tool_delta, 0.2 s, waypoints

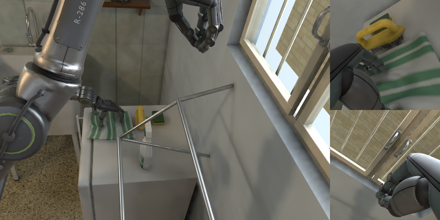R 90 270 515, 27 96 4, 95 -28 14, 0, tips 18 54 146, 27 61 150, 5 59 148, -15 61 145, -33 63 130. L -176 1158 1140, 2 100 1, -88 2 -47, 92, tips 18 -4 148, 25 -110 149, 5 -117 149, -15 -117 145, -34 -118 125. Camera 1190, 7 67 74, 99 -11 0

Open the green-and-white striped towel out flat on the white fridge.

R500500500500500500501t503524489i496483492m500494497r500500500l500500500 L495500479500500493486t499492500i500508500m500511501r500511500l501507503
